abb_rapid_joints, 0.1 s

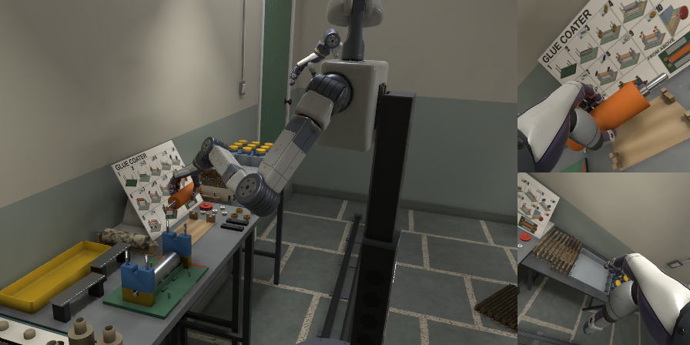R joints 1 70 52 131 87 -112 26, 341 -422 515, 0 0 -100, 100 0 0, 96, tips 15 -12 123, 21 106 124, 4 106 125, -13 107 122, -28 104 102. L joints 21 35 -37 108 11 -73 46, 556 206 155, 8 2 -100, -99 -7 -8, 41, tips 16 -20 124, 21 -76 126, 4 -76 126, -12 -76 122, -27 -76 110. Torso joints 902. Base. Camera -241 1412 701, 37 -88 -30, -91 -40 4
T_ROB_R: MoveAbsJ [1.5,69.8,52.0,130.7,86.7,-111.6,25.9], vmax, fine, tool0;
T_ROB_R: g_MoveTo 96.0;
T_ROB_R: Set_thumb [15.0,-12.0,123.1];
T_ROB_R: Set_index [21.1,105.7,124.2];
T_ROB_R: Set_middle [4.0,106.2,125.3];
T_ROB_R: Set_ring [-12.5,106.7,121.6];
T_ROB_R: Set_little [-28.1,104.4,102.2];
T_ROB_L: MoveAbsJ [20.9,34.5,-36.6,107.8,10.7,-72.6,46.0], vmax, fine, tool0;
T_ROB_L: g_MoveTo 41.0;
T_ROB_L: Set_thumb [15.6,-19.7,124.2];
T_ROB_L: Set_index [20.6,-75.6,125.5];
T_ROB_L: Set_middle [4.2,-75.7,125.8];
T_ROB_L: Set_ring [-12.3,-76.4,121.9];
T_ROB_L: Set_little [-27.5,-75.8,109.5];
Set_torso [902.2];
Set_base [0.0,0.0,0.0];

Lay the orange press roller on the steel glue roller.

T_ROB_R: MoveAbsJ [1.5,69.7,52.2,130.8,86.8,-111.8,26.0], vmax, fine, tool0;
T_ROB_L: MoveAbsJ [20.4,39.5,-33.4,114.2,15.9,-76.7,44.4], vmax, fine, tool0;
T_ROB_L: g_MoveTo 26.3;
T_ROB_L: Set_thumb [15.5,-52.0,113.4];
T_ROB_L: Set_index [20.1,-56.5,121.3];
T_ROB_L: Set_middle [4.6,-63.8,123.1];
T_ROB_L: Set_ring [-12.4,-72.9,121.3];
T_ROB_L: Set_little [-26.9,-75.0,109.4];
Set_base [0.0,-0.1,0.0];
